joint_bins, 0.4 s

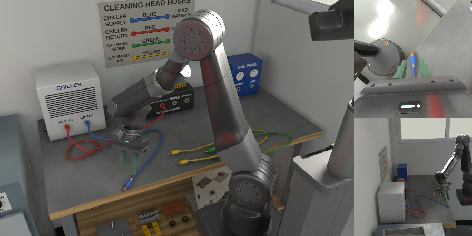R joints -41 31 97 27 55 -109, 353 292 71, -26 27 -93, 72 69 0, 34. Torso joints 451. Base. Camera -444 474 802, 76 -35 -54, -42 -91 0

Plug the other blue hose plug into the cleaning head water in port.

127 142 132 134 111 124 80 128 128 128 128
